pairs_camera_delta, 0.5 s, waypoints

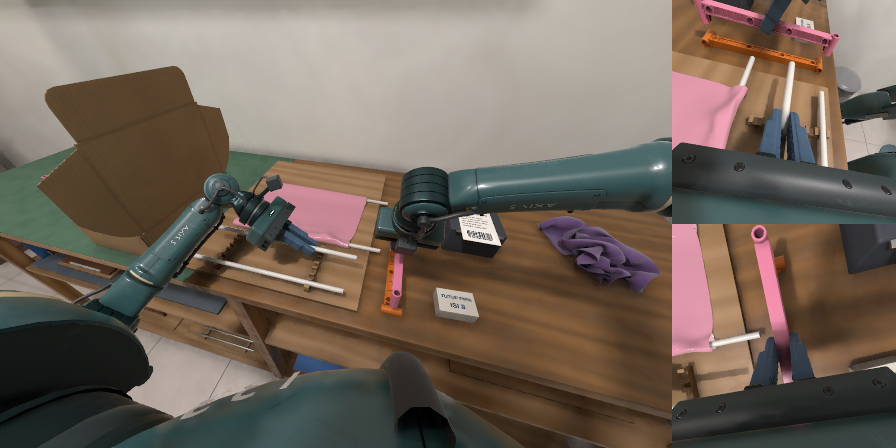R 140 47 490, 10 41 91, 97 18 -19, 15. L -57 50 492, 81 55 19, -27 64 -72, 9. Base. Head 15 42. Camera 431, 0 -74 -67

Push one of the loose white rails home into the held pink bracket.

R: position x=+0 y=+0 z=+0 rotation rx=+0.1 ry=-0.1 rz=+0.1 grip=-15 | L: position x=+70 y=-52 z=+34 rotation rx=+1.1 ry=-2.7 rz=+2.5 grip=-8 | base forward=-1 left=+0 turn_left=+0.0 | head pan=+0.2 tilt=-0.9
